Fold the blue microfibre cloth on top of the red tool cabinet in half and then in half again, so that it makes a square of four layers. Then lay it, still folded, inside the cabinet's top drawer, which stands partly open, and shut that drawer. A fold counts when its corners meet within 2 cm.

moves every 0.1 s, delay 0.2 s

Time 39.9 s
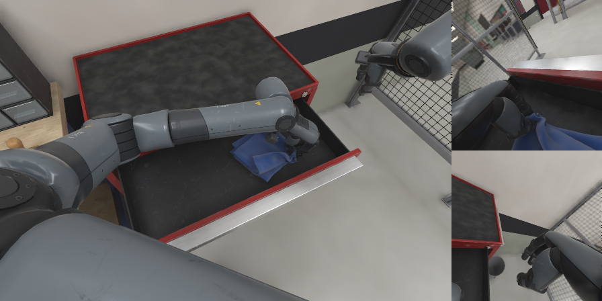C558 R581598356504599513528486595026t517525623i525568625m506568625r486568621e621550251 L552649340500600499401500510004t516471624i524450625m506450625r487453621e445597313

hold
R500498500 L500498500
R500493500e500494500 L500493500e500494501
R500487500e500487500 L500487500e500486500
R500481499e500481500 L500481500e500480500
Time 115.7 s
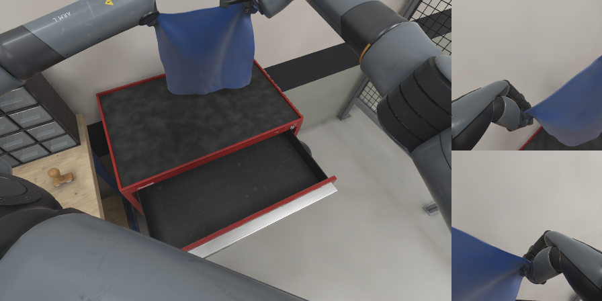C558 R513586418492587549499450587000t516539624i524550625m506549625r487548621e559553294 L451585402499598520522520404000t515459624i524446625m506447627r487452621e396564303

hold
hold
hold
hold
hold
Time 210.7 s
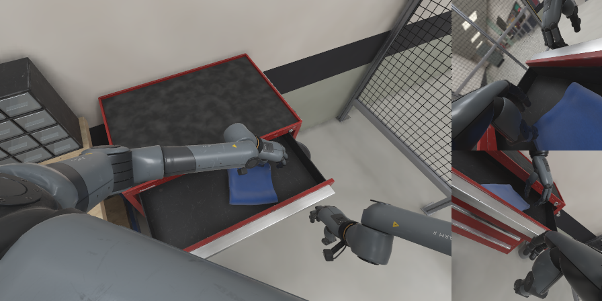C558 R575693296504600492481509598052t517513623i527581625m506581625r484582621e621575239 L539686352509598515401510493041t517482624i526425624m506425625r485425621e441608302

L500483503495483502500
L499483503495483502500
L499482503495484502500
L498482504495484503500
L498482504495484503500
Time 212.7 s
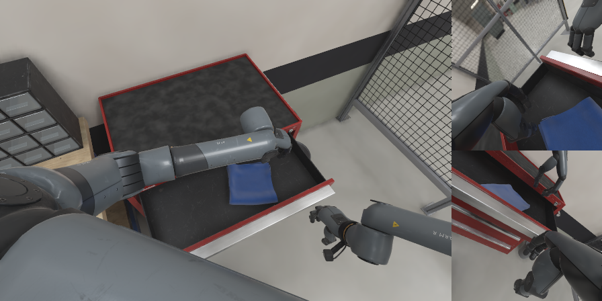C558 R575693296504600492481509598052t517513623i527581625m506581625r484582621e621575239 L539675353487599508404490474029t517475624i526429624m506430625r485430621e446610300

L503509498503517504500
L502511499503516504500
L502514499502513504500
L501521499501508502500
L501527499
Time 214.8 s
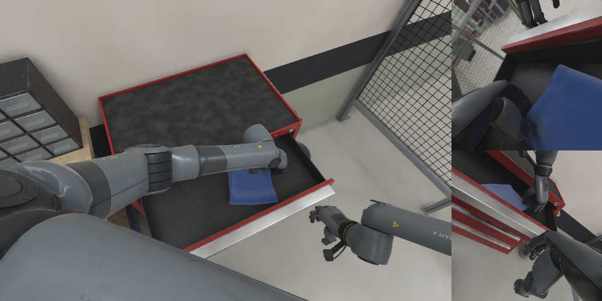C558 R575693296504600492481509598052t517513623i527581625m506581625r484582621e621575239 L540700353483597519402481507030t517476623i526430624m506430625r485430621e461607303

L499502500
hold
Lt500500501
hold
Li500498500
hold
Li500497500
L497502500500500498500t500493499i500504500m500505500r500505500
L495500501499500494500
L493499501499501492500m500505500r500506500
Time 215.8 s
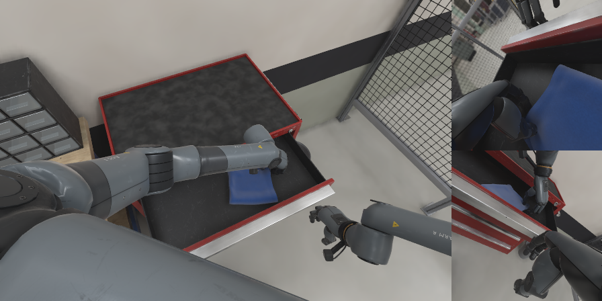C558 R575693296504600492481509598052t517513623i527581625m506581625r484582621e621575239 L540700353483597519402481507030t517477624i526431624m506430625r485430621e461607303

L494499500499501492500t500495500i500505500m500505500r500506500
L494500500499501492500t500496500m500505500r500506500
L495500500499501491500t501497500i500504500m500505500r501506500
L495500500499500491500t501496500i500505500m500505500r501506500
L496500500499500492500t500496500i500505500m500505500r501506500
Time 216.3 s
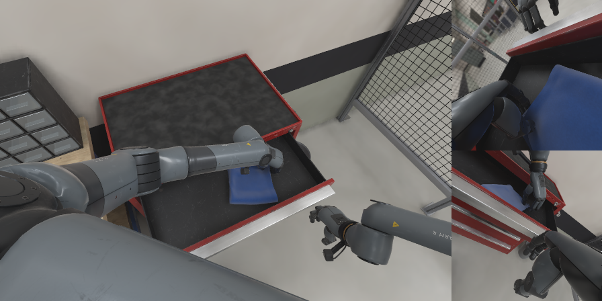C558 R575693296504600492481509598052t517513623i527581625m506581625r484582621e621575239 L538699353496598518401494509015t516469624i525437625m506438625r486438621e454608302

L497501500499501495500t500496500i500505500m500505500r501506500
Lt500495500i499505500m500506500r501506500
L499501500499500499500t501495500i499506500m500506500r501506499
Lt501494500i499506500m500506500r500505499
Lt501498499i499507499m500507499
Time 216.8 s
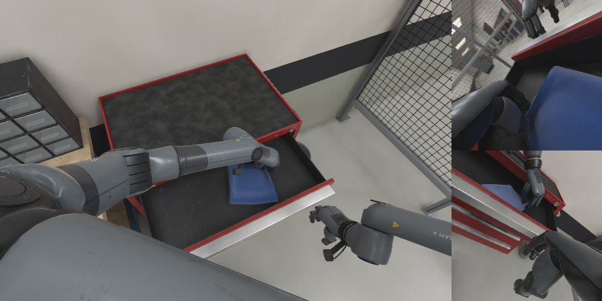C558 R575693296504600492481509598052t517513623i527581625m506581625r484582621e621575239 L537698353507598517401505510005t516465624i524443625m506445625r487447622e450609302

Lt501494498i500505498m500504498
Lt501488497i499507497m500505497
Lt502482495i499509497m500506497
Lt502480494i499511496m500507496
hold
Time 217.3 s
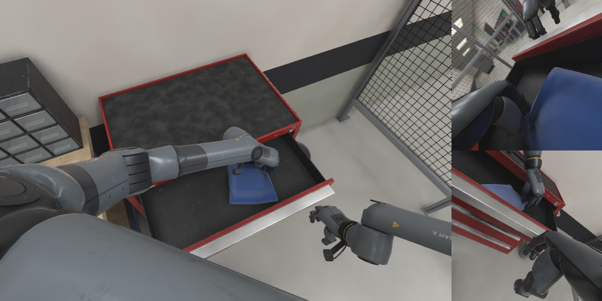C558 R575693296504600492481509598052t517513623i527581625m506581625r484582621e621575239 L537698353508598517401506510003t516466624i524446625m506448626r487452621e450609302

hold
hold
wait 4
L499498500
L498494499
L497490499
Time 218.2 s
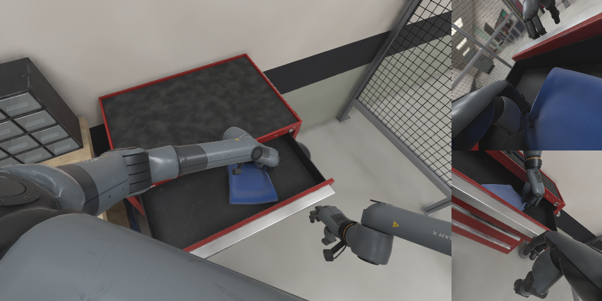C558 R575693296504600492481509598052t517513623i527581625m506581625r484582621e621575239 L537698353507598516401506510002t516465625i524447625m506447626r487452620e450609302

L497486499
L497485499
L498488498
L499493499
hold
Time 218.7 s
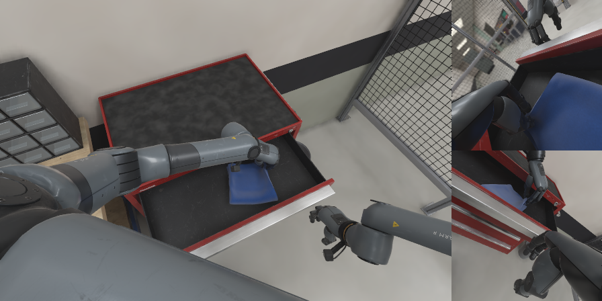C558 R575693296504600492481509598052t517513623i527581625m506581625r484582621e621575239 L536692353507598517401506510002t516465625i524447625m506447626r487452620e444608302

hold
hold
hold
hold
hold
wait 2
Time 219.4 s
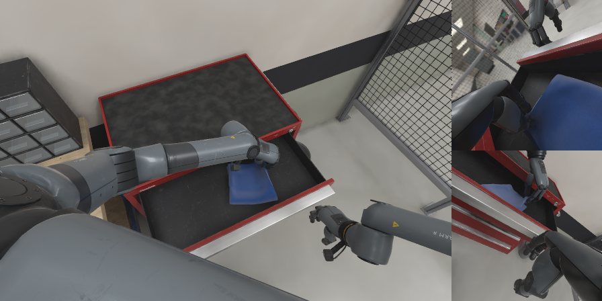C558 R575693296504600492481509598052t517513623i527581625m506581625r484582621e621575239 L536691353507598516401506510002t516465625i524447625m506447626r487452620e443608302

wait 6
L498494498
L496488497
L494484496
L494483496
L495486496
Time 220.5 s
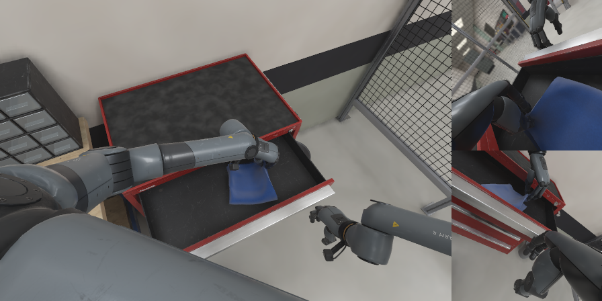C558 R574693296504600492481509598052t517513623i527581625m506581625r484582621e621575239 L535687352507598516401506510002t516465625i524447625m506447626r487452620e440608302

L497490497
L498495499
L500498500
hold
hold
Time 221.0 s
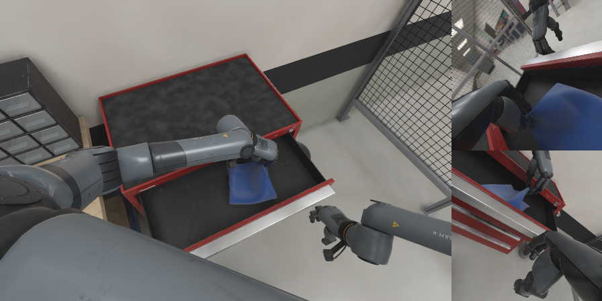C558 R575693296504600492481509598052t517513623i527581625m506581625r484582621e621575239 L533682350507598516401506510002t516465625i524447625m506447626r487452620e435607301

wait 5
L499500502
L499499505
L499499506
L499499506
L499499505
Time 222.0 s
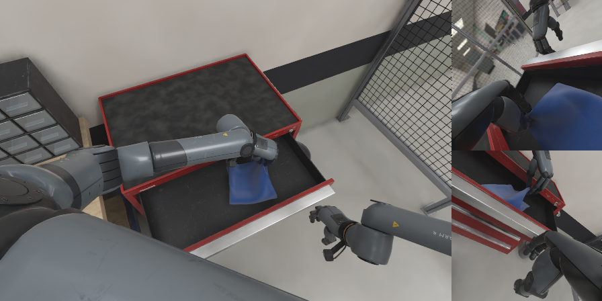C558 R575693296504600492481509598052t517513623i527581625m506581625r484582621e621575239 L533682351507598516401506510002t516465625i524447625m506447626r487452620e435607302

L499499504
hold
hold
L500500500
hold
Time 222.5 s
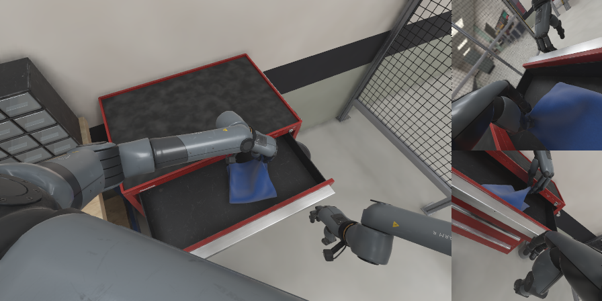C558 R575693296504600492481509598052t517513623i527581625m506581625r484582621e621575239 L532681354507598516401506510002t516465625i524447625m506447626r487452620e436606303

hold
L501505502
L503511503
L505516503
L506519504
L505520504
L504518503
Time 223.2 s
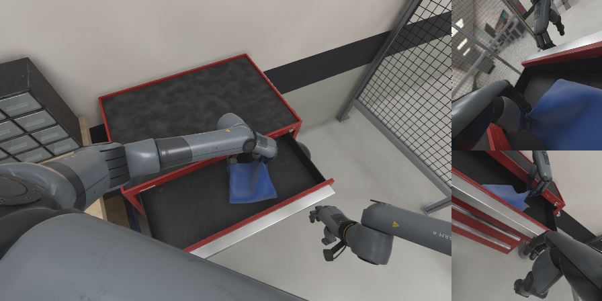C558 R575693296504600492481509598052t517513623i527581625m506581625r484582621e621575239 L533686355507598516401506510002t516465625i524447625m506447626r487452620e439607303

L504515502
L503512501
L501507500
hold
hold
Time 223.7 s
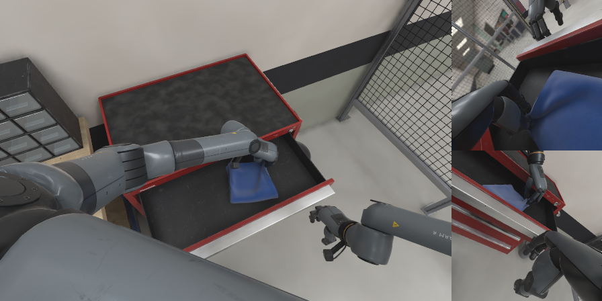C558 R575693296504600492481509598052t517513623i527581625m506581625r484582621e621575239 L536695356507598516401506510002t516465624i524447625m506447626r487452620e448608303

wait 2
L501500500t502483495i499509497m500506497r500499501
L502500500t501494497i500498499m500497498r499490502
L503500500t501509499i501485500m500488500r498476502
L504499500t501517499i502480499m500484499r498477500
L505497500t501519500i502482499m500481499r499486499
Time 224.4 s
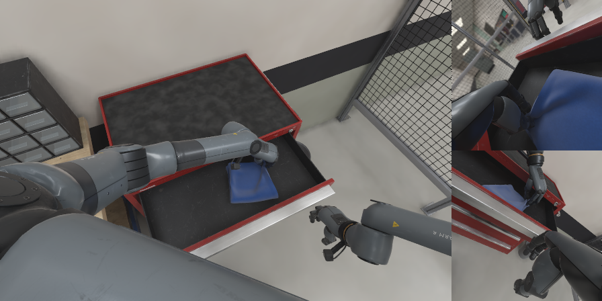C558 R575693296504600492481509598052t517513623i527581625m506581625r484582621e621575239 L536695356507598516401506510002t516465624i524446626m506446626r487450621e449608303

L504495500t500511500m500488499r499492498
L504492500
L503488500500499500500
L502485500499493501500r500499500
L501484500497487501500
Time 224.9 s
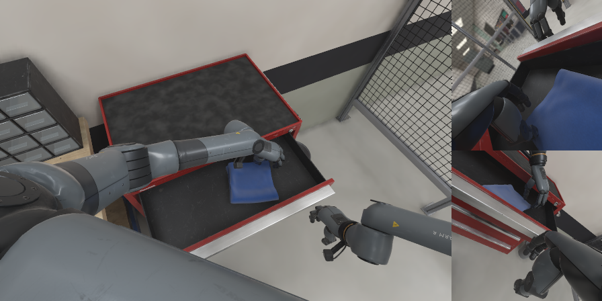C558 R575693296504600492481509598052t517513623i527581625m506581625r484582621e621575239 L538693356507598516401506510040t517482623i526425624m506425624r485426621e449607303

L501482500496484501500
L500482500496483501500
L500482500496483501500
L500483500496483500500
L499483499496484501500
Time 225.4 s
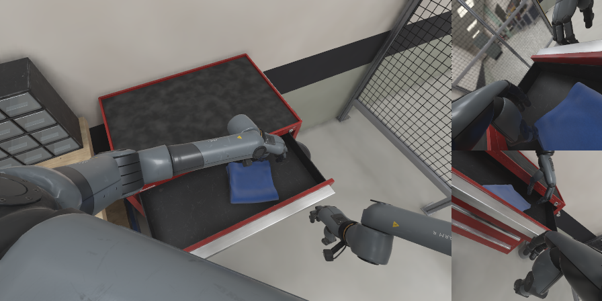C558 R575693296504600492481509598052t517513623i527581625m506581625r484582621e621575239 L539684356502599512401504487041t517482624i526425624m506425624r485425621e445610300

L498483499496484501500
L499482499496484501500
L498483499496483501500
L498483500496483501500e501504494
L497484499496485501500
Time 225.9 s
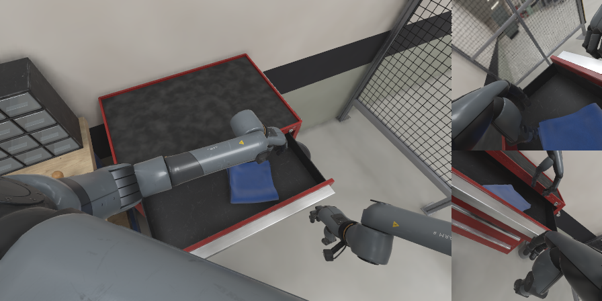C558 R575693296504600492481509598052t517513623i527581625m506581625r484582621e621575239 L538675356499600504410500456041t517482624i526425624m506425624r485425621e444614294

L499489500498491501500
hold
L500500500
L500500500500500500500
L500502500500500501500t500503500i500497500m500497500r500496500
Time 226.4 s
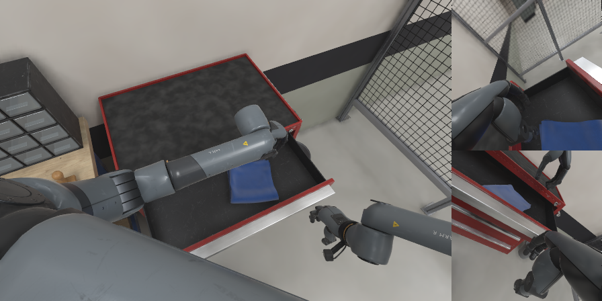C558 R575693296504600492481509598052t517513623i527581625m506581625r484582621e621575239 L537668355497600498421497438041t517482624i526425624m506425624r485425621e445615292

L501511501500502504500t500507500i501492500m500492500r499492500
L503522502501504508500t500507500
L505529503502505510500
L505532503502505511500
L502531503501503507500
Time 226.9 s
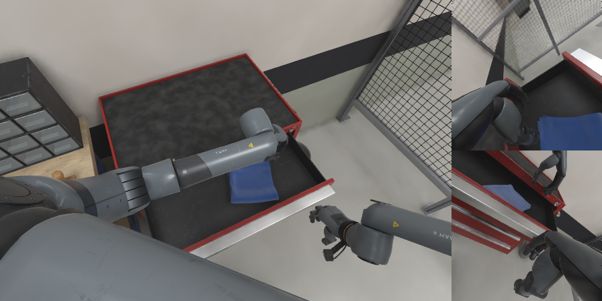C558 R575693296504600492481509598052t517513623i527581625m506581625r484582621e621575239 L538675356489599499420490441054t517488624i527418624m506418624r484418621e448615293

L500527502
L499523501
L498518501
L499510501
hold
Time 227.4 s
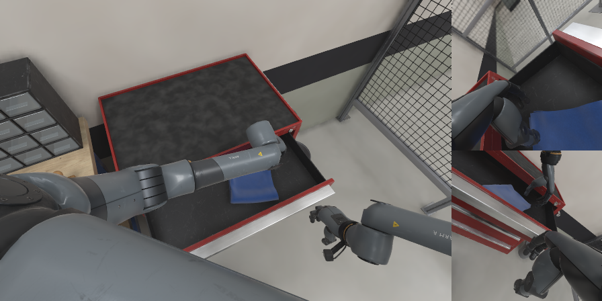C558 R575693296504600492481509598052t517513623i527581625m506581625r484582621e621575239 L538690358480598501419484444056t517489624i527417624m506417624r484417621e457613295

L500500500
hold
hold
hold
L499502500
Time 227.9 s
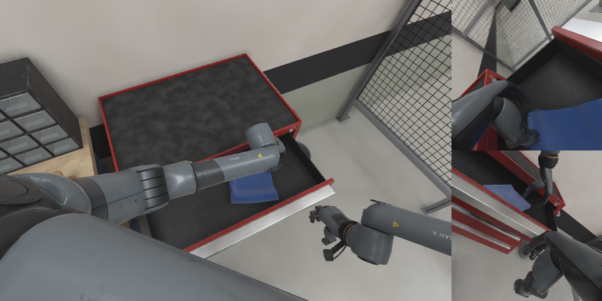C558 R574693296504600492481509598052t517513623i527581625m506581625r484582621e621575239 L538691358481598501419485444056t517489624i527417624m506417624r484417621e458613294

L499506500500501501500
L500509500
L500509500
L499510500
L499510500501500500500
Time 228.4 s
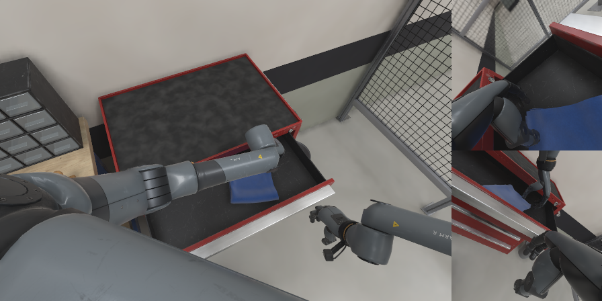C558 R575693296504600492481509598052t517513623i527581625m506581625r484582621e621575239 L538694358480598501418484445056t517489624i527417624m506417624r484417621e459613294

L499509500
L500508500
L500507500
L499505500
L498504500
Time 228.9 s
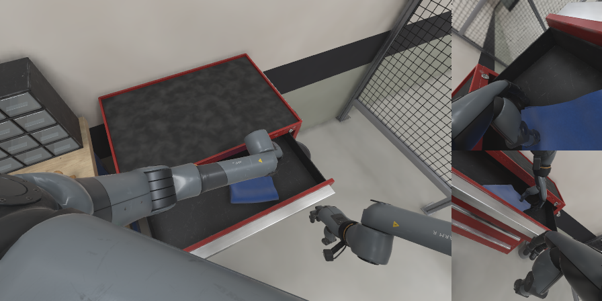C558 R575693296504600492481509598052t517513623i527581625m506581625r484582621e621575239 L538699358480598502418484445056t517489624i527417624m506417624r484417621e462613294

Li500499501
hold
hold
L498504498499500500500t500494500i500505500m500505500r500505500
L499504496498500497500
L500503495498499496500m500505500r500505500
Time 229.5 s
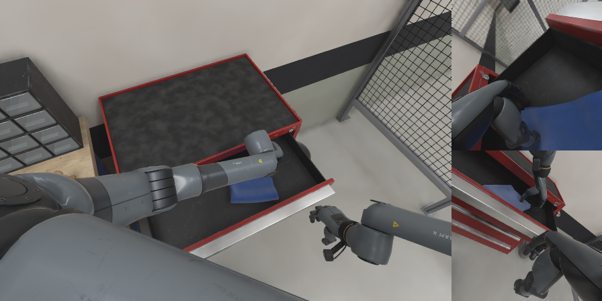C558 R575693296504600492481509598052t517513623i527581625m506581625r484582621e621575239 L538699358481598502418485445056t517490623i527419625m506417624r484417621e463613294

L500502495497499496500t501495500i500505500m500505500r500505500
L501502494497500497500i500505500m500505500r500505500
L501502495497500499500t501496500i500505500m500505500r500505500
L501502497497500500500t501496500i500505500m500505500r500505500
L501502498t501496500i500505500m500505500r500505500
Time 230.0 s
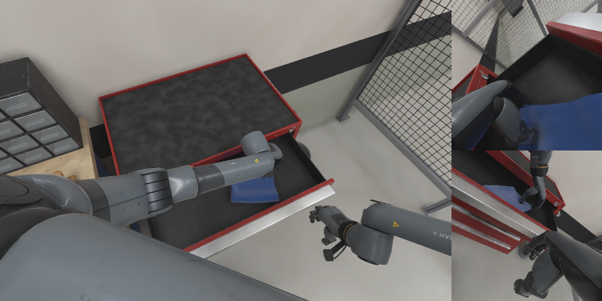C558 R575693296504600492481509598052t517513623i527581625m506581625r484582621e621575239 L539700356487599498417488445042t516484623i526426625m506425624r485426621e460614293

L500503498499499501500t501495500i500505500m500505500r500504500
L500503498499499502500i500505500m500505500r500504500
L500502499499500502500t502495500i500505500m500505500r500504500
L500502500498500501500t502494500i500505500m500505500r500504500
L500502500498500501500t502494500i500505500m500505500r500504500
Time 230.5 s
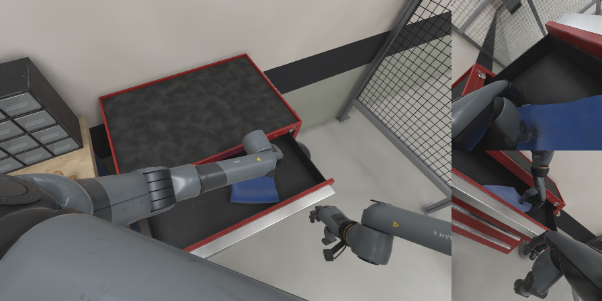C558 R575693296504600492481509598052t517513623i527581625m506581625r484582621e621575239 L539700355485599495418485445032t515482623i525434625m506433625r486432621e462613294

L500503500498500502500t502494500i500505500m500505500r500504500
L500503500499500502500t502493500i499505500m500505500r500504500
L500502500499500502500t501498500i499506500m500505500r500504500
Li499506500m500505500r500504500
L500503500i499506500m500505500r500505500
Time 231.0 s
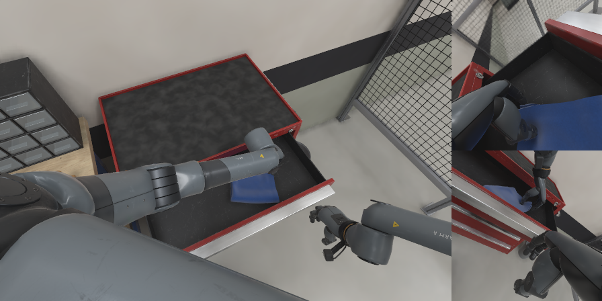C558 R575693296504600492481509598052t517513623i527581625m506581625r484582621e621575239 L539700355481598493418480446022t516479624i525441625m506440625r486438621e464612295

Li499507500m500505500r500505500
Li499507499m500505500r500505500
Lm500506500r500505500
Li500504499m500506500r500505500
Lt502489499i500504499m500502499r501506500
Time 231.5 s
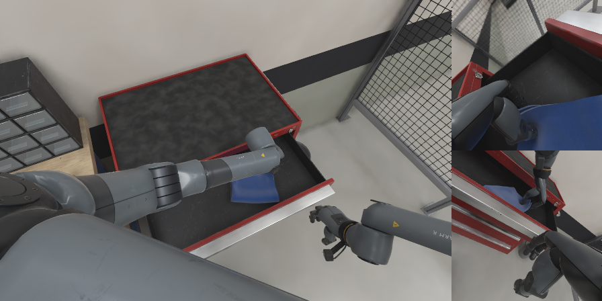C558 R575693296504600492481509598052t517513623i527581625m506581625r484582621e621575239 L539700355481598492418479446016t515480624i524449625m506448625r487445621e465612295

Lt502480496i499508497m500503497
Lt503472493i499512495m500505496
Lt503473493i499512495
L500499500m500506497
L499493498500499498500t503475493
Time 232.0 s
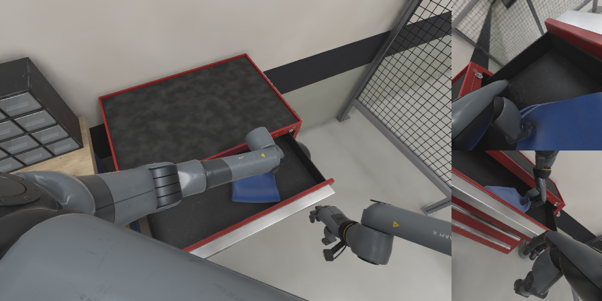C558 R575693296504600492481509598052t517513623i527581625m506581625r484582621e621575239 L539700355481598492419479446007t516475623i523454624m506451624r487452621e465612295

L498486495500499496500t503474493m500507498
L494480491501499495500
L492476488501499495500m500508497
L491478486501500495500t503474492
L492482487500500496500
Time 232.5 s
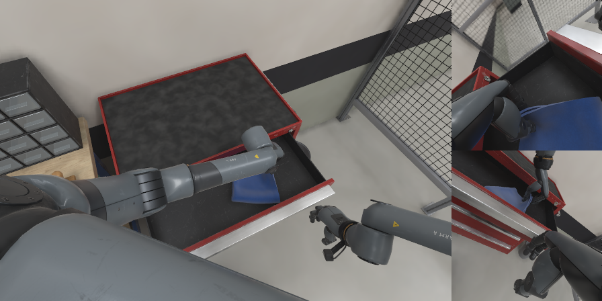C558 R574693296504600492481509598052t517513623i527581625m506581625r484582621e621575239 L537693352486599493418485444005t516473624i524453624m506451625r487452621e457614293

L495490492500500498500
hold
hold
hold
L497492496
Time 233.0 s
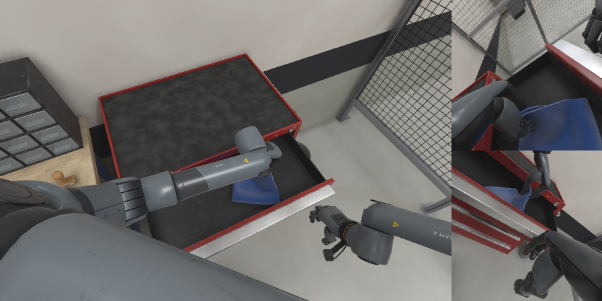C558 R575693296504600492481509598052t517513623i527581625m506581625r484582621e621575239 L535687348491599494418489444004t516473624i524452624m506451625r487452621e447617289

L493483492500501499500
L490475488500502499500
L489470485499502500500
L488466486499503500500
L487464487500504500500
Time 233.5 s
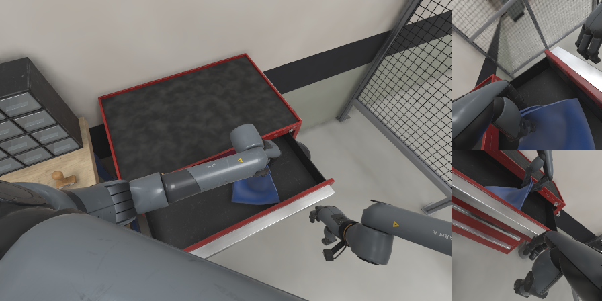C558 R575693296504600492481509598052t517513623i527581625m506581625r484582621e621575239 L532679344492600494416490446004t516473624i524452624m506451625r487452621e442617287

L487464487500504501500
L487463489499505501500
L488462492499506500500
R500500500 L489461494500507499500
L489461496500509499500
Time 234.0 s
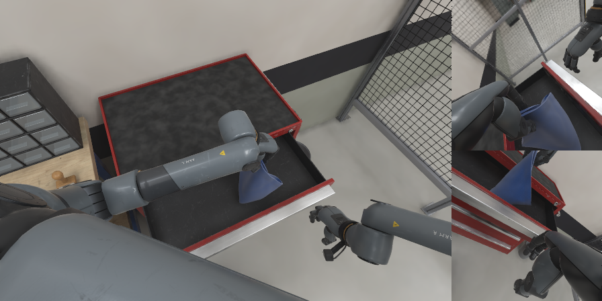C558 R575693296504600492481509598052t517513623i527581625m506581625r484582621e621575239 L525659337491599495412490453004t516473624i524452624m506451625r487452621e430616286

L489461498500510499500
L489461502500511498500
L488462506501512498500
L487466511502514498500
L487470515503514497500
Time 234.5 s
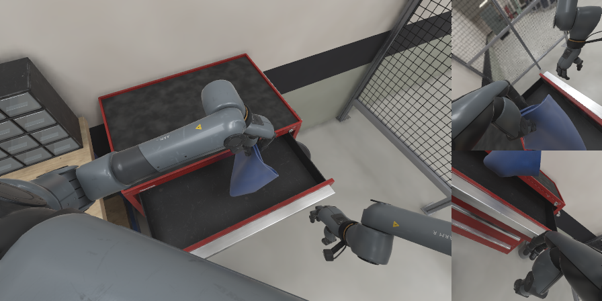C558 R575693296504600492481509598052t517513623i527581625m506581625r484582621e621575239 L519638336494600498405493469004t517472624i524452624m506452625r487452621e422610291

L488474515503513497500
L490478513503512498500
L492482511502510499500
L493485509501507499500
L496492505501504499500
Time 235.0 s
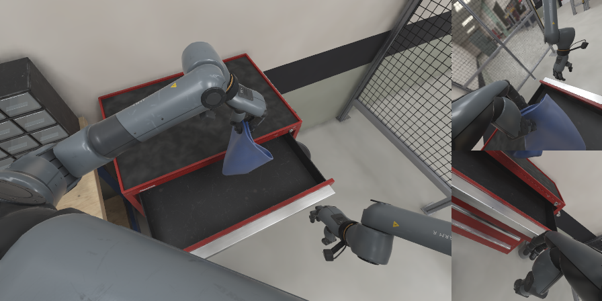C558 R575693296504600492481509598052t517513623i527581625m506581625r484582621e621575239 L513624343498600505400499493004t517472624i524451624m506452625r487452621e416602297

hold
L500499500
hold
hold
hold
